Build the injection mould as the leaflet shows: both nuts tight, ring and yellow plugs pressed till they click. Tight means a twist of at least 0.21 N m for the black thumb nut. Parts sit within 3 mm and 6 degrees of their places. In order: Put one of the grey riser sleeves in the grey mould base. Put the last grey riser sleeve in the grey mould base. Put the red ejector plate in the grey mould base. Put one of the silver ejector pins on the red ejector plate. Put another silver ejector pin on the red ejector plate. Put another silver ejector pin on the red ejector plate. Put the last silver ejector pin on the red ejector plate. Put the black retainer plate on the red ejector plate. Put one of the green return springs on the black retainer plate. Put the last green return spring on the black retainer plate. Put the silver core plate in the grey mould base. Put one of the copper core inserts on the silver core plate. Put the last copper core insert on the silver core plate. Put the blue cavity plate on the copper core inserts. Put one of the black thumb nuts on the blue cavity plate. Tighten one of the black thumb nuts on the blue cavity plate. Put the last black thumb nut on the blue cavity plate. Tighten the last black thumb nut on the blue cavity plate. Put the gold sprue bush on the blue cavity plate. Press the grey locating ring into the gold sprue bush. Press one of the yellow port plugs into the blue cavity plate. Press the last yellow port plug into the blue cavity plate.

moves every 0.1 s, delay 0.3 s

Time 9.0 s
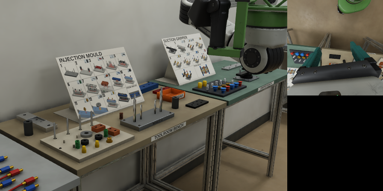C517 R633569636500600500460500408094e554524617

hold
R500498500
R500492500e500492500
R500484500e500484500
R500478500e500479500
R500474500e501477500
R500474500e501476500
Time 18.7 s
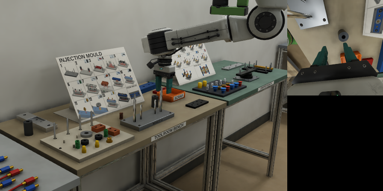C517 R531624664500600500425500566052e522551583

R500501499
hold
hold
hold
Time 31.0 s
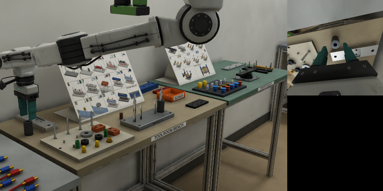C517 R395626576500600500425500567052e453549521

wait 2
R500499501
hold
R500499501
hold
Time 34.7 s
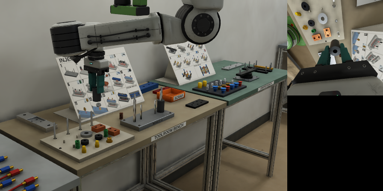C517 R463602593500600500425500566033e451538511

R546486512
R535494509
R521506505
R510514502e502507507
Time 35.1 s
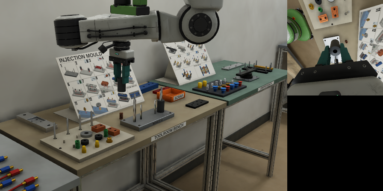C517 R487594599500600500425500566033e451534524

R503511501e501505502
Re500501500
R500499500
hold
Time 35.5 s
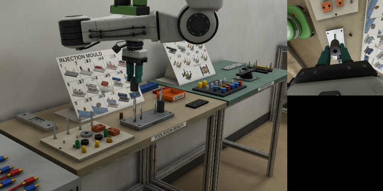C517 R497596601500600500425500566033e452536532

R500500500
R500505500
R501511500
R501513500
R501512500
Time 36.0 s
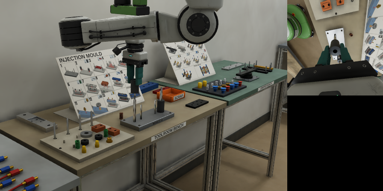C517 R497597602500600500425500566033e452537532

R500513500
R500516500
R500521500e502510500
R500526500e503512501
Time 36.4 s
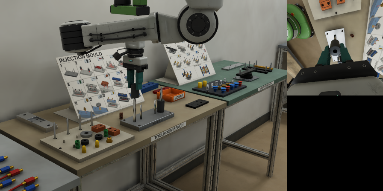C517 R497602602500600500425500566033e453540532

R500529500e504515501
R500530500e504517500
R500530500e504516500
R500528500e505515501
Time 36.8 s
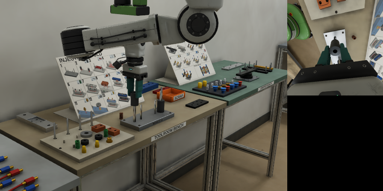C517 R497612602500600500425500566033e454545532

R500521500e504511501
R500513500
R500505500
R500501500
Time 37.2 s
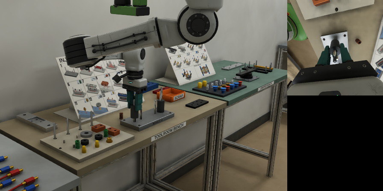C517 R497625602500600500425500566033e455552532

hold
hold
R500501500500500500510
hold
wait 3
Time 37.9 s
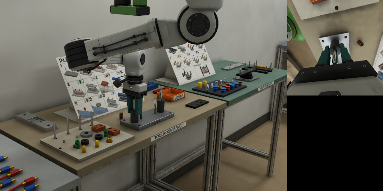C517 R497629602500600500425500566033e456554532

hold
R501493500
R501482500
R500467500
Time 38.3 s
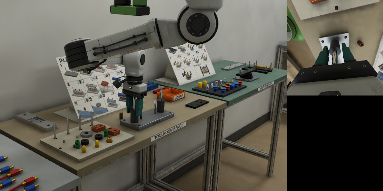C517 R497629602500600500425500566043e456554532

R499453500
R500452500e494472502
R501461500
R500475500
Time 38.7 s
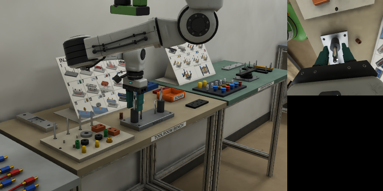C517 R497622602500600500425500566043e455551532

R500489499
hold
hold
hold
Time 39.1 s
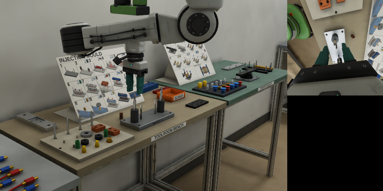C517 R497605602500600501425500566043e453541532

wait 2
B502496500
B505489500
B507482499
B510474499
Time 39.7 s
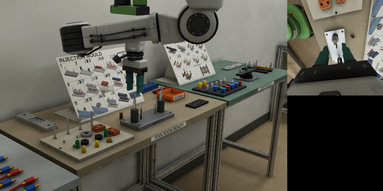C517 R497605602500600500425500566043e453541532

B513467500
B516460500
B518454500
B520449500
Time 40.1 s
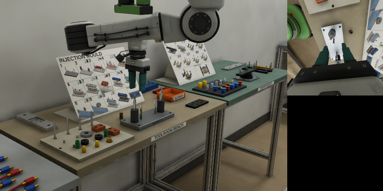C517 R500605610500600500425500567043e456541540

B522444500
B523441500
B524438499
B525437499
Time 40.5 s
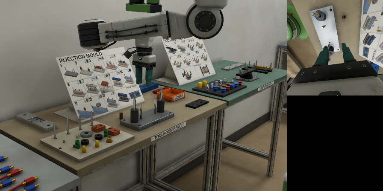C517 R508605630500600500425500567043e463541561

B526437500
B525437500
B524438499
R501499500 B523441499
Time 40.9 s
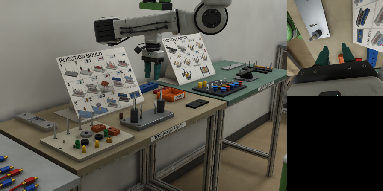C517 R518605658500600500426500567043e473541589

B522445500
B520450500
B517455500
B515460499
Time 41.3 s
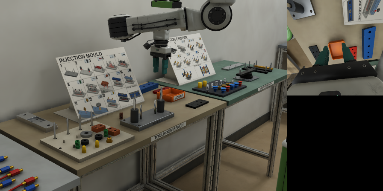C517 R529605686500600500426500567043e484541617

B513467499
B510475500
B507483500
B504490500
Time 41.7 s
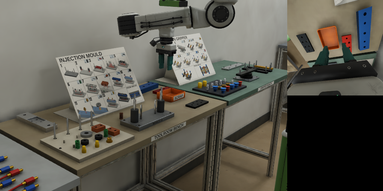C517 R536605707500600500426500567043e491541638

hold
hold
hold
hold
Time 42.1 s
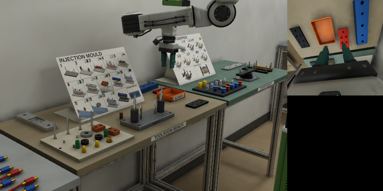C517 R539605715500600500426500567043e494541646

hold
hold
R499509506500500500521
R497520513
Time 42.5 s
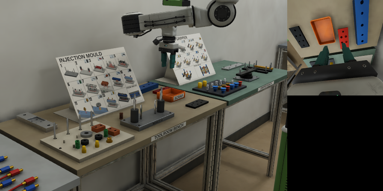C517 R539605716500600500426500567043e494541646

R495531521
R494538525
R494542525e510520519
R495540521e510518517
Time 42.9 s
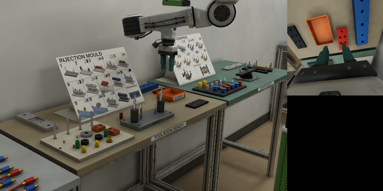C517 R538610719500600500426500567043e495544648

R497533512
R499524505
R500512501
hold
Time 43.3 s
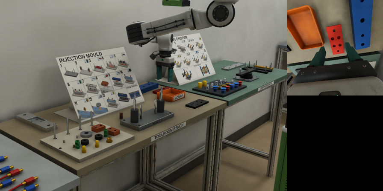C517 R536628729501600500426501567064e499552656

hold
hold
hold
R500514501
R500527501
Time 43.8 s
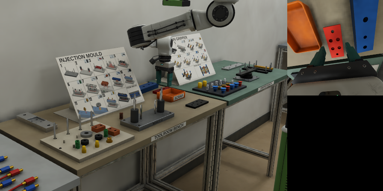C517 R536633729500600500426500567064e501556656

R501524500
R500512500500500501481
R500506500
R500503500
